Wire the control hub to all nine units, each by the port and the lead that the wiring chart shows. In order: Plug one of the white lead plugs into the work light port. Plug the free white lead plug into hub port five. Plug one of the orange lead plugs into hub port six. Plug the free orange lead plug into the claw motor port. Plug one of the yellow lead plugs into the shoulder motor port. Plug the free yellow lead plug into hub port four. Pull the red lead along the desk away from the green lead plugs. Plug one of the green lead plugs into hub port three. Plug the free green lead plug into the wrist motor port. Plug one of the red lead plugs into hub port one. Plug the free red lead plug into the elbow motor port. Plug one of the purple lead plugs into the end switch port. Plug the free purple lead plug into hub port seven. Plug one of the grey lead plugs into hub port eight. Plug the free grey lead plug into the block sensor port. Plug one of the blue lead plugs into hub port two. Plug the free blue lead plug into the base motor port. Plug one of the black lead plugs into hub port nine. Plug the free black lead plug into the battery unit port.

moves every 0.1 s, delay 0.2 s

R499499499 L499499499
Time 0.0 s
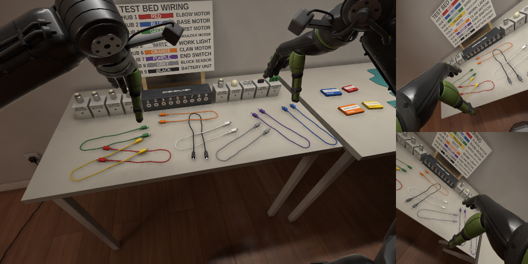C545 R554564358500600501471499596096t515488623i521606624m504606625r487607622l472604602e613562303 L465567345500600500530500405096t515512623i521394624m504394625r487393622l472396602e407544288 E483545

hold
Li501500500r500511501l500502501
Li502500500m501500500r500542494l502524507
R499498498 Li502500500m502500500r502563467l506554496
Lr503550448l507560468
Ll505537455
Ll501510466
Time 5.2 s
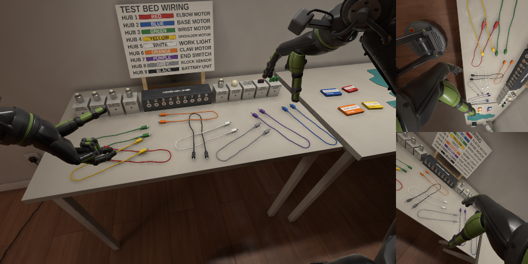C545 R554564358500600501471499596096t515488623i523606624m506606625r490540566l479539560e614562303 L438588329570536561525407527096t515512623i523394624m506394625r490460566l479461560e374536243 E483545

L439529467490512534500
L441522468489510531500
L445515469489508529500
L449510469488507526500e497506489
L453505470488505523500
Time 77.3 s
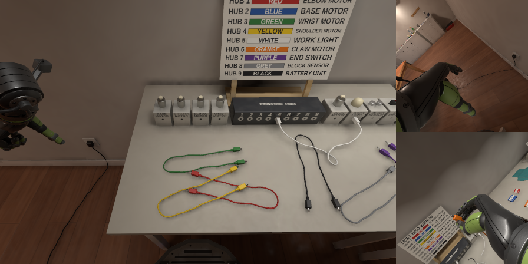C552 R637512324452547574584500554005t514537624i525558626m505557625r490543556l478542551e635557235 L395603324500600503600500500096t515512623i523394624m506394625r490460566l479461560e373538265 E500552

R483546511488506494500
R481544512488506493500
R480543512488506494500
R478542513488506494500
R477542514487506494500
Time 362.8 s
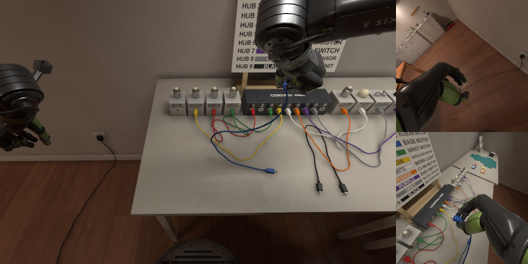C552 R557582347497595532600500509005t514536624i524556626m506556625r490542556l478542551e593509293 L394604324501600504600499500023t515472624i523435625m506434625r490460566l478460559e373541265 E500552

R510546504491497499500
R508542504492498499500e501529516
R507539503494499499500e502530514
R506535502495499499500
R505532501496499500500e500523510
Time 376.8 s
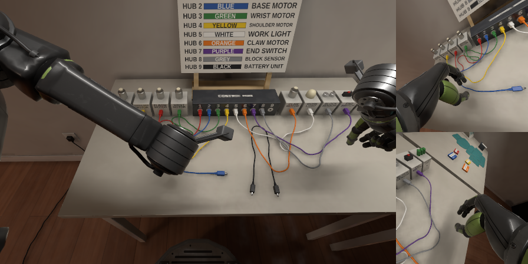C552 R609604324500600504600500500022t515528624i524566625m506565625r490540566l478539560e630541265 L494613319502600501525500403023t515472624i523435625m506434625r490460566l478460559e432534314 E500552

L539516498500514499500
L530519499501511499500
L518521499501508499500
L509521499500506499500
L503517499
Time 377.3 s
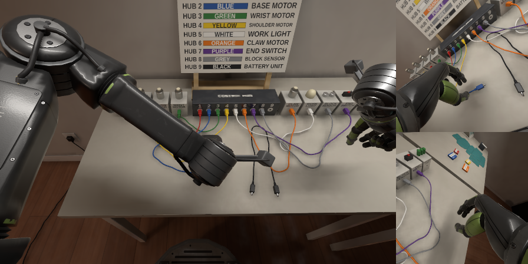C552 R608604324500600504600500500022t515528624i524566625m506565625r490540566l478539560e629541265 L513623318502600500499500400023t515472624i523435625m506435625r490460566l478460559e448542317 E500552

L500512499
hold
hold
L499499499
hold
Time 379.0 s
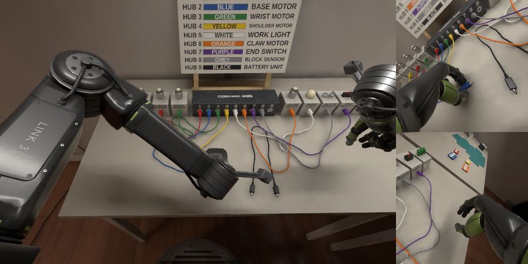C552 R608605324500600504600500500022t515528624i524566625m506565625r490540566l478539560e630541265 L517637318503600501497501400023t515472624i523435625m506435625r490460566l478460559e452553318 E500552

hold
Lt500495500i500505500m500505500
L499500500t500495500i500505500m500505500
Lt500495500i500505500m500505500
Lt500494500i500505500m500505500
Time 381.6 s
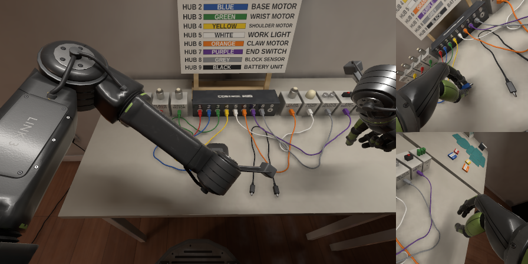C552 R608604324500600504600500500022t515528624i524566625m506565625r490540566l478539560e630541265 L516627319504600501501501400005t514465624i523443626m504445625r490458556l478458551e450547318 E500552

L465465511500480499500
L453476515500476499500
L447488517501474499500
L445497518501473499500
L445502519501472499500
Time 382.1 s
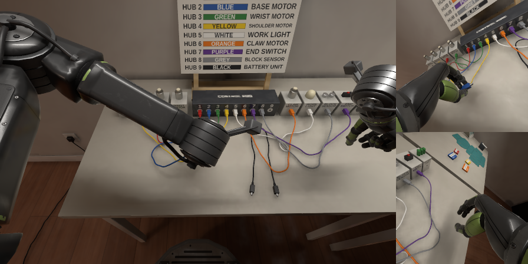C552 R608604324500600504600500500022t515528624i524566625m506565625r490540566l478539560e630541265 L497611325506600503540501408005t514465624i523443626m504445625r490458556l478458551e434538315 E500552

L445504518501472499500
L445504518502472499500
L445503518502472499500
L446503517501473499500
L446503517502474500500
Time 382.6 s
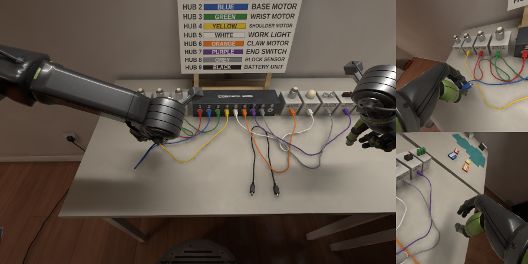C552 R609604324500600504600500500022t515528624i524566625m506565625r490540566l478539560e630541265 L466613336506599509581501442005t514465624i523443626m504445625r490458556l478458551e413541310 E500552

L448504517502477500500
L452505516502480500500
L459507514501483500500
L466509511501487500500
L474512508501491500500
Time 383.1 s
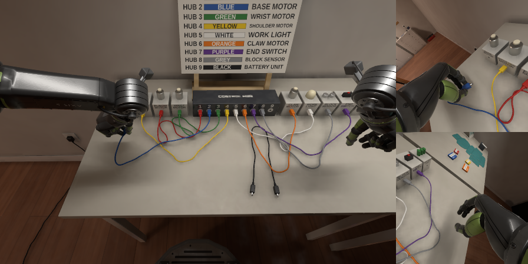C552 R609604324500600504600500500022t515528624i524566625m506565625r490540566l478539560e630541264 L438617346502599513598501482005t514465624i523443626m504445625r490458556l478458551e400544302 E500552

L481513505501495500500
L489512503
L496510500500499500500
L499505499
hold
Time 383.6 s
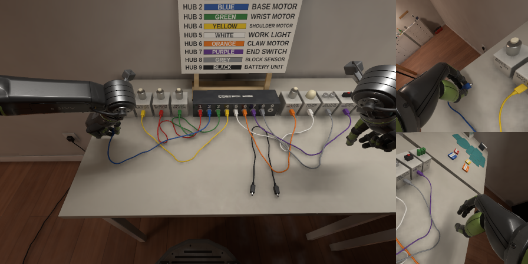C552 R609604324500600504600500500022t515528624i524566625m506565625r490540566l478539560e630541264 L431623348501599514599500489005t514465624i523443626m504445625r490458556l478458551e397548300 E500552

hold
L500499499
hold
L500499499
L501499500
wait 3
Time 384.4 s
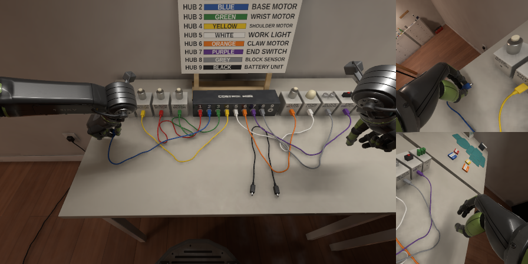C552 R609604324500600504600500500022t515528624i524566625m506565625r490540566l478539560e630541264 L431624348501599514599501490005t514465624i523443626m504445625r490458556l478458551e398548301 E500552

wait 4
L499500500
L499501505500499500500
L499503511499497500500e511501508
L499505518497494500500e515502511
L499507523496492500500e520506514
L499507524495492500500
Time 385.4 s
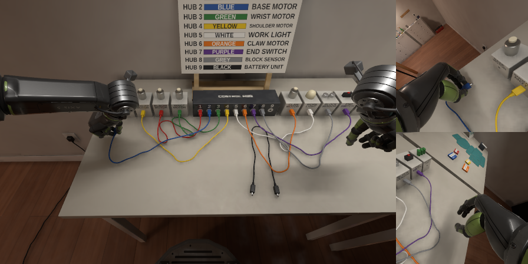C552 R609604324500600504600500500022t515528624i524566625m506565625r490540566l478539560e630541265 L431625353500599511600501494005t514465624i523443626m504445625r490458556l478458551e401549304 E500552

L499506523495492500500
L499504520497494500500
L499504515498496500500
L499502511
L499500507
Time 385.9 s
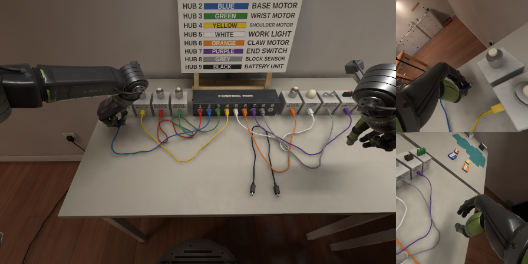C552 R609604324500600504600500500022t515528624i524566625m506565625r490540566l478539560e630541264 L431628364499600504600501507005t514465624i523443626m504445625r490458556l478458551e412552310 E500552

L499500503
hold
hold
hold
hold
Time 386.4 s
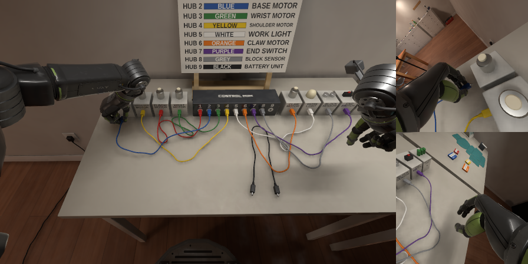C552 R609604324500600504600500500022t515528624i524566625m506565625r490540566l478539560e630541264 L431629367499600503600501508005t514464624i523443626m504445625r490458556l478458551e414553311 E500552

hold
hold
hold
hold
hold
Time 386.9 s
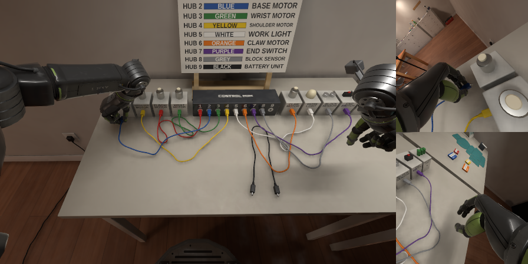C552 R609604324500600504600500500022t515528624i524566625m506565625r490540566l478539560e630541264 L431629367499600503600501508005t514464624i523443626m504445625r490458556l478458551e414553311 E500552

hold
hold
L499499499500499500500
hold
L499499499
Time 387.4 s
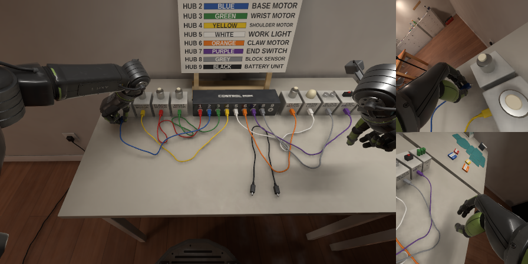C552 R609604324500600504600500500022t515528624i524566625m506565625r490540566l478539560e630541264 L430629367499600503600501508005t514464624i523443626m504445625r490458556l478458551e414553311 E500552

hold
L499499501
L499498505501501500500
L499498507
L499499507
L499499506
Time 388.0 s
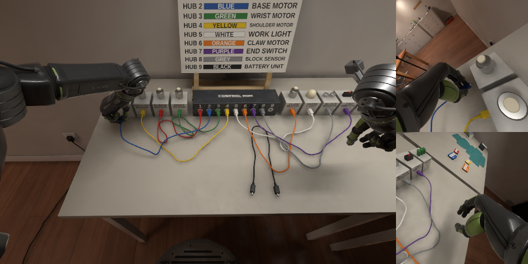C552 R609604324500600504600500500022t515528624i524566625m506565625r490540566l478539560e630541264 L430628369499600504600501508005t514464624i523443626m504445625r490458556l478458551e415553311 E500552

L499499504
L499499502
L500499501
L500499501
L499499501
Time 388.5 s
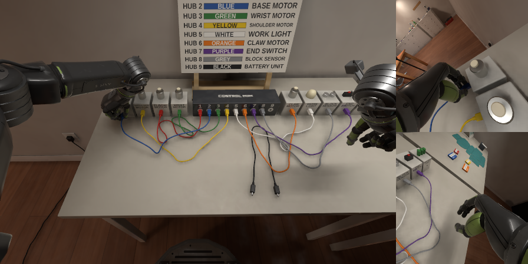C552 R609604324500600504600500500022t515528624i524566625m506565625r490540566l478539560e630541264 L430628371499600504600501508005t514464624i523443626m504445625r490458556l478458551e417554312 E500552

L499499502
L499499502
hold
hold
L499499502500499500500
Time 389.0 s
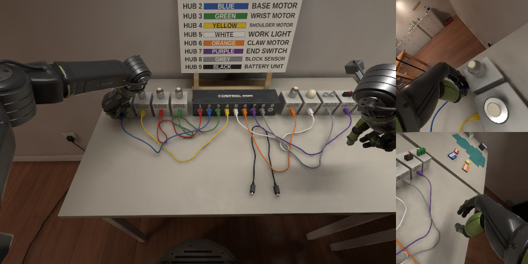C552 R609604324500600504600500500022t515528624i524566625m506565625r490540566l478539560e630541264 L430628373499600504600501507005t514465624i523443626m504445625r490458556l478458551e418554312 E500552

L500499503499498500500
L500499504
L500499505500498500500
L500499505
L500499505
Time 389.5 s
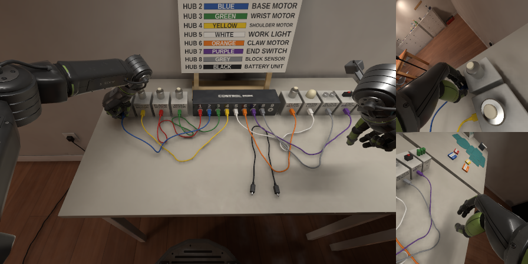C552 R609604324500600504600500500022t515528624i524566625m506565625r490540566l478539560e630541265 L430628374499600502599501510005t513464624i523443626m504445625r490458556l478458551e420555314 E500552

L500499506
L500499507
L500499508
L500499508
hold
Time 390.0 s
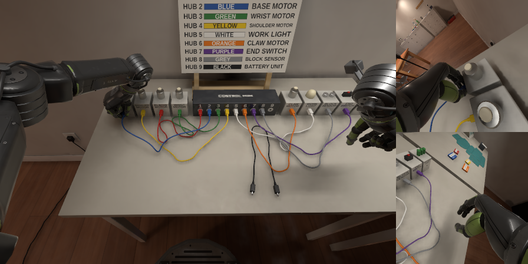C552 R609604324500600504600500500022t515528624i524566625m506565625r490540566l478539560e630541265 L431629376499600502599501511005t512464624i523443626m504444625r490458556l478458551e422556315 E500552

hold
hold
L499499502502502500500
L499499498503502499500
L498499496502502499500
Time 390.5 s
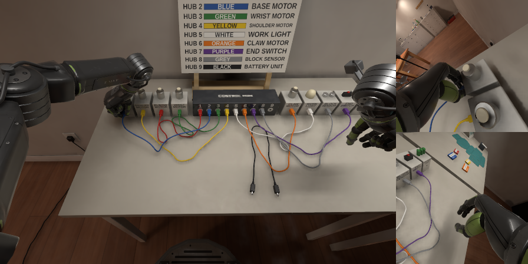C552 R609604324500600504600500500022t515528624i524566625m506565625r490540566l478539560e630541265 L430629376498600502599501511005t512464624i523443626m504444625r490458556l478458551e422556315 E500552

L499499496501502500500
L499499496
hold
hold
L499499498t504474489i498514494m501511494r500499500
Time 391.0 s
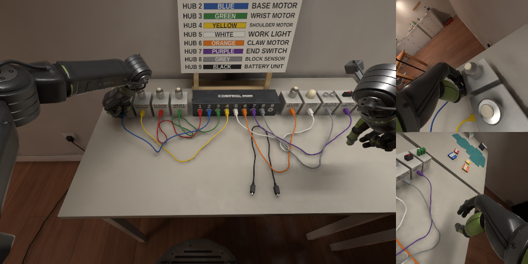C552 R609604324500600504600500500022t515528624i524566625m506565625r490540566l478539560e630541264 L430628374499600504600501508005t514464624i523443626m504445625r490458556l478458551e419554312 E500552

L499499499t502487495i500505497m501504497r500501502l500501501
Lt501502499i501495499m501493499r500501505l501502505
Lt501507500i500492500m501490500r500502509l501502507
L498498500t501508500i500492500m501490501r500501507
L498496500i500496500m501495501l500500504
L499491499t500502500
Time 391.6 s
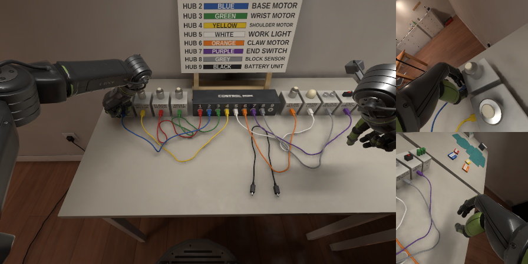C552 R609604324500600504600500500022t515528624i524566625m506565625r490540566l478539560e630541264 L430628374499600504600501508019t515470624i524435625m506436625r490460565l479461558e419555313 E500552

L499486499r500500501l500500501
L499480498
L497475495500501500500
L491472487
L484472478
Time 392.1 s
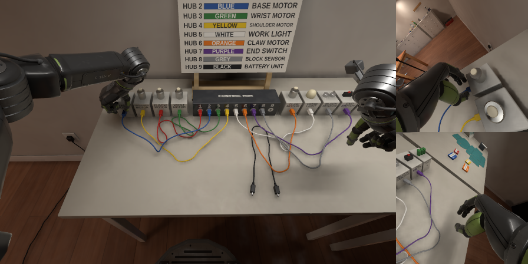C552 R609604324500600504600500500022t515528624i524566625m506565625r490540566l478539560e630541264 L429618373499600504600501507023t515472624i524434625m506434625r490460566l479461560e416550312 E500552

L476476469499501499500
L470481461499502499500
L467487456500502500500
L467491455500502500500
L468492456499502500500
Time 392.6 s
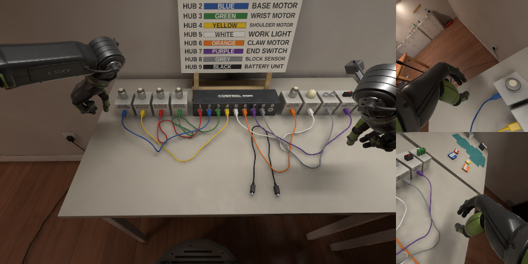C552 R609604324500600504600500500022t515528624i524566625m506565625r490540566l478539560e630541264 L417608356499600505600500504023t515472624i524434625m506434625r490460566l479461560e396541298 E500552

L469492457499502500500
L472494461
L475495465499501500500
L478495470e481503467
L482495475e485503471
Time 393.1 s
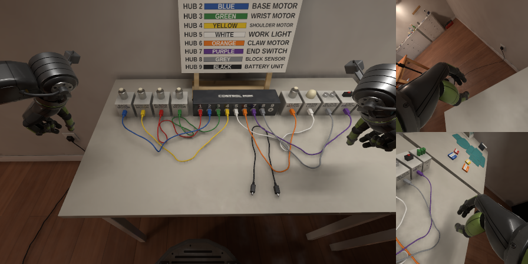C552 R609604324500600504600500500022t515528624i524566625m506565625r490540566l478539560e630541265 L401605334500600504600500501023t515472624i524434625m506434625r490460566l479461560e378542277 E500552

L486496480500500500500e489504476
L489497485
L494498491
hold
hold
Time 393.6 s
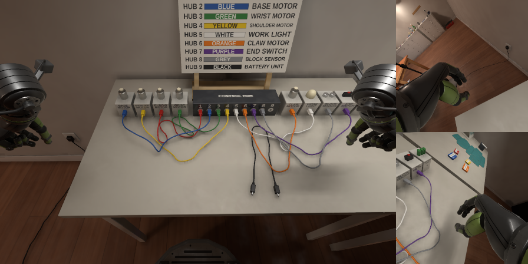C552 R609604324500600504600500500022t515528624i524566625m506565625r490540566l478539560e630541265 L394604325500600504600500501023t515472624i524434625m506434625r490460566l479461560e372545265 E500552

hold
hold
hold
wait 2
L501499499 B503497500
B511488500
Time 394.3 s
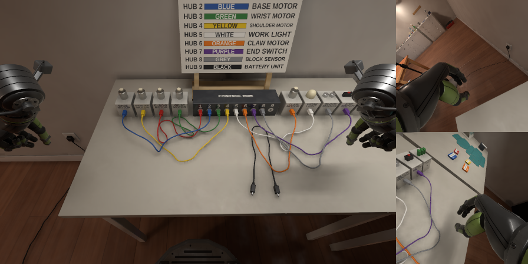C552 R609604324500600504600500500022t515528624i524566625m506565625r490540566l478539560e630541265 L394604325500600504600500501023t515472624i524434625m506434625r490460566l479461560e372545265 E500552

B520477500
B525471500
B523474500
B514484500
hold
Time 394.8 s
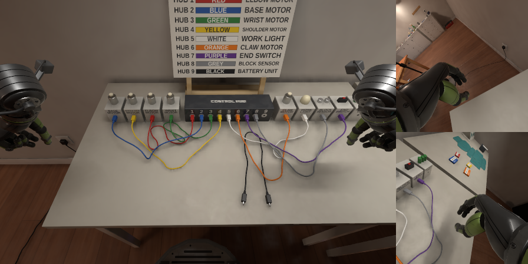C552 R609605324499600503600501499022t515528624i524566625m506565625r490540566l478539560e627541262 L394603324499600503600501501023t515472624i524434625m506434625r490460566l479461560e370544263 E500552

hold
hold
hold
hold
hold
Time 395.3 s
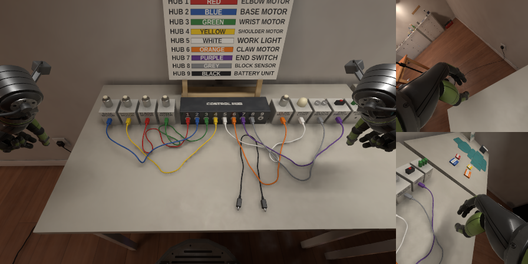C551 R609603325500600504600500499022t515528624i524566625m506565625r490540566l478539560e631541266 L395604325500600504600500501023t515472624i524434625m506434625r490460566l479461560e373545266 E500552

hold
hold
hold
hold
R492501496500501500500
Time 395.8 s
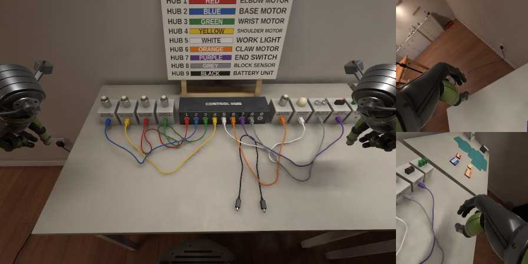C552 R609604324500600504600500500022t515528624i524566625m506565625r490540566l478539560e630541265 L394604325500600504600500501023t515472624i524434625m506434625r490460566l479461560e373544265 E500552

R485503493500504500500
R479503490500513500500
R476503489500522500500
R474503489500530500500
R473504488500535500500e482494530
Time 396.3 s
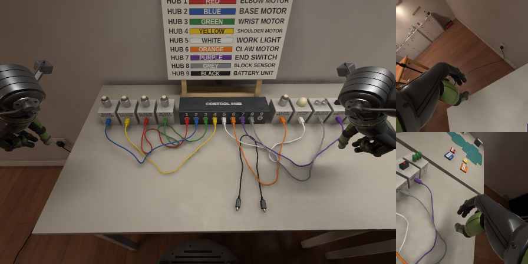C552 R599606320501600504597500475022t515528624i524566625m506565625r490540566l478539560e627539273 L394604325500600504600500501023t515472624i524434625m506434625r490460566l479461560e372544265 E500552

R473504487500538500500e482496527
R474504487499539500500e486500521
R475504488499539501500e490503515
R477503489500539501500e494503509
R478503489500539501500e497504505
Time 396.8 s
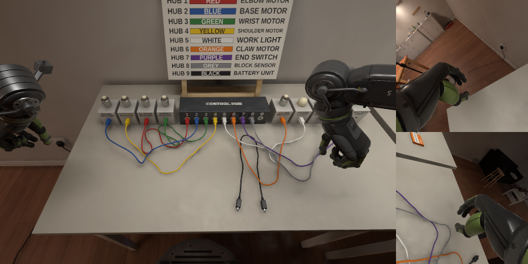C552 R586608314503600502562500422022t515528624i524566625m506565625r490540566l478539560e619538285 L395604324500600504600500501023t515472624i524434625m506434625r490460566l479461560e373544265 E500552

R478503490500540501500e500504501
R478504490500540501500
R478504490500539501500
R478503490501539501500
R479503490501540501500
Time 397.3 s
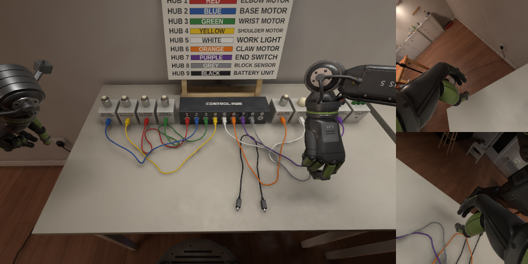C552 R574610309504600499493500400022t515528624i524566625m506565625r490540566l478539560e619540285 L395604324500600504600500501023t515472624i524434625m506434625r490460566l479461560e373544265 E500552

R478504489500540501500
R478505489500540501500e513505480
R478506489501539501500e514503476
R477507489501539501500
R477510489501538501500
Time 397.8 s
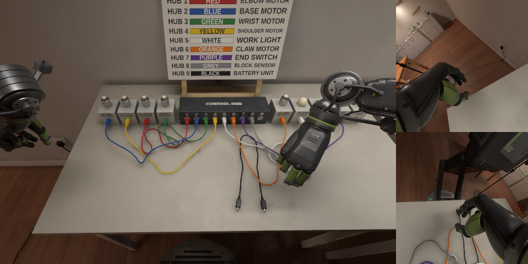C552 R560613303503600497422500437022t515528624i524566625m506565625r490540566l478539560e626542276 L394604324500600504600500501023t515472624i524434625m506434625r490460566l479461560e372544265 E500552

R479512490501536501500e512516476
R482515491501532500500
R485517493501528500500
R489517495501522501500e504512490
R493517496501516501500
